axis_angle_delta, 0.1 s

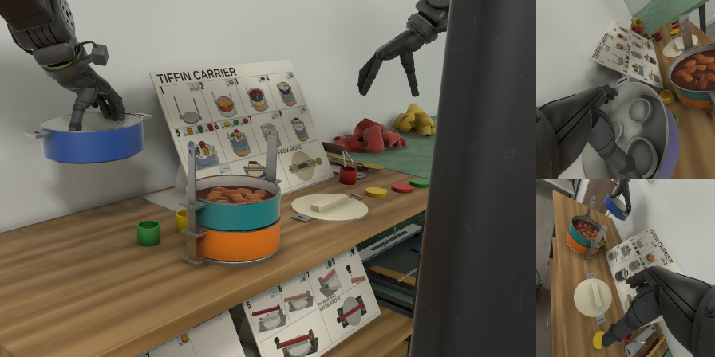R 517 -155 242, 0 0 -100, 28 96 0, 81, tips 13 -10 103, 18 89 104, 3 89 105, -11 90 102, -24 88 86. L 419 389 197, -1 -5 -100, -88 47 -1, 81, tips 1 24 93, 18 -110 89, 4 -111 91, -11 -111 87, -26 -105 69. Base. Camera -537 379 414, 92 -26 -29, -26 -96 3

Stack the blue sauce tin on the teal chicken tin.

right position: 0.0 0.0 0.0
left position: 0.7 -3.4 1.3; rotation: -0.20 -0.64 0.74 0.6; thumb: 1.0 2.6 -2.8; index: 0.7 -1.0 -0.9; middle: -0.1 -0.9 -0.6; ring: -0.7 -1.2 -1.2; little: 0.0 0.0 0.0
base: 0.0 0.0 0.0
